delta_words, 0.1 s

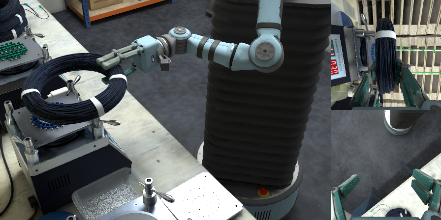R -141 566 1627, 0 100 0, -20 0 -98, 120. L -152 567 861, -80 3 -60, -2 -100 -1, 39. Camera 852, -1 63 78, 100 1 0

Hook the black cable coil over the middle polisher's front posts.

R right 1 away 1 tipaway 0 L right 4 down 4 near 2 tipright 2 close 10
